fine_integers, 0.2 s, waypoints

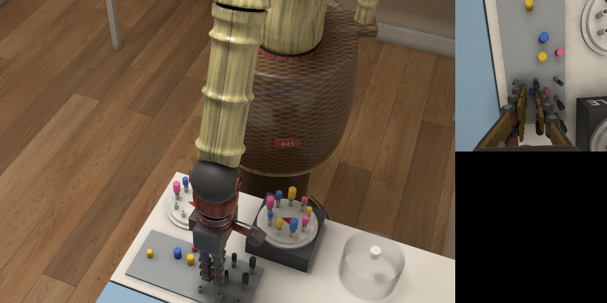R 546 -174 52, 0 0 -100, -91 42 0, 15. Camera 1174 -181 1058, -69 3 -73, 3 100 1
54628,-17448,5240,-16862,26489,-19,1520

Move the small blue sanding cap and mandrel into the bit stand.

54590,-17385,3312,-16861,26491,7,1520
